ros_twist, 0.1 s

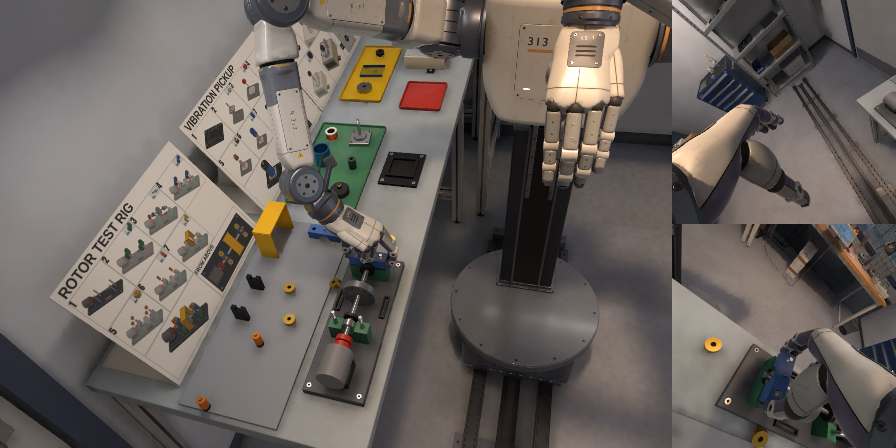R 414 -323 83, 4 -1 -100, 0 100 -1, 72, tips 15 4 125, 23 91 125, 6 91 125, -10 42 56, -22 41 51. L 508 -7 487, 0 0 -100, -100 0 0, 96, tips 15 12 123, 21 -106 124, 4 -106 125, -13 -107 122, -28 -104 102. Base. Camera 1068 -37 948, -61 -32 -73, -30 94 -16

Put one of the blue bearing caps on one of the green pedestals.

right_twist: {linear: {x: 0.000, y: -0.001, z: -0.025}, angular: {x: 0.00, y: 0.00, z: 0.00}}
right_gripper: {position: 0.057}
right_thumb: {thumb_x: 0.000, thumb_y: 0.000, thumb_z: 0.000}
right_index: {index_x: 0.000, index_y: 0.000, index_z: 0.000}
right_middle: {middle_x: 0.000, middle_y: 0.000, middle_z: 0.000}
right_ring: {ring_x: 0.000, ring_y: 0.000, ring_z: 0.000}
right_little: {little_x: 0.000, little_y: 0.000, little_z: 0.000}
left_twist: {linear: {x: 0.000, y: 0.000, z: 0.000}, angular: {x: 0.00, y: 0.00, z: 0.00}}
left_gripper: {position: 0.096}
left_thumb: {thumb_x: 0.000, thumb_y: 0.000, thumb_z: 0.000}
left_index: {index_x: 0.000, index_y: 0.000, index_z: 0.000}
left_middle: {middle_x: 0.000, middle_y: 0.000, middle_z: 0.000}
left_ring: {ring_x: 0.000, ring_y: 0.000, ring_z: 0.000}
left_little: {little_x: 0.000, little_y: 0.000, little_z: 0.000}
cmd_vel: {linear: {x: 0.000, y: 0.000}, angular: {z: 0.00}}
